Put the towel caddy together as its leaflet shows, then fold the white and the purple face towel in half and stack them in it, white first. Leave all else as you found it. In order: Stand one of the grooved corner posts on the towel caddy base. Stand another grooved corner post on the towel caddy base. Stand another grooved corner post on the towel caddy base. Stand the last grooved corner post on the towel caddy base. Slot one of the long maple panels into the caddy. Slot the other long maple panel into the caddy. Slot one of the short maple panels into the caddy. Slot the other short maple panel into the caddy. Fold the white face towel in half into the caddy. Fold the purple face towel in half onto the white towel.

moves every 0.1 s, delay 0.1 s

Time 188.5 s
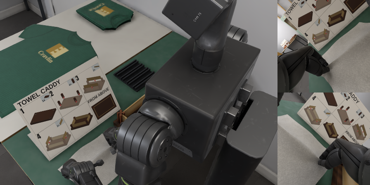C548 R470761412496600503427495568001t512525604i515539604m503539606r489538602l476540591e561703416 L437762377496600504572506431000t512474605i516460605m503461606r489462602l476460592e494696299

R519449512506497507500e528498518 L522449510506496507500
R521450514506497507500e532498510 L524449511506496507500
R524451515506496507500e538497497 L528451512506496507500
R529454519506496507500e544494494 L534453515506496507500
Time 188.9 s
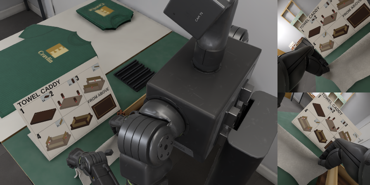C548 R476744416488599509425485565001t512525604i515539604m503539606r489538602l476540591e572703422 L445744381488599510574516435000t512473605i516460605m503461606r489462602l476460592e504696296

R534456523507497507500 L540456517506496508500
R539460527507497508500 L545460520506496508500e546496511
R541463529507497508500 L548463522506496508500e535495507
R540466529507497507500 L547466523506496507500e521496503
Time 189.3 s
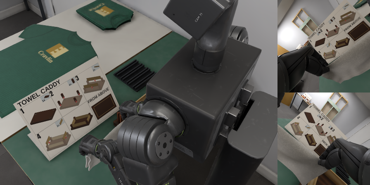C548 R487729423479597515424474560001t512526604i515539604m503539606r489538602l476540591e587700423 L457729386478596516575527440000t512473605i516460605m503461606r489462602l476460592e520696299

R536469526506497507500t502518495 L543469521506496507500e509498501
R528476519505497505500 L534476516505497505500e501500500
R520483513504498504500 L524483511504498504500e496501500
R511490507 L513491506e495501500
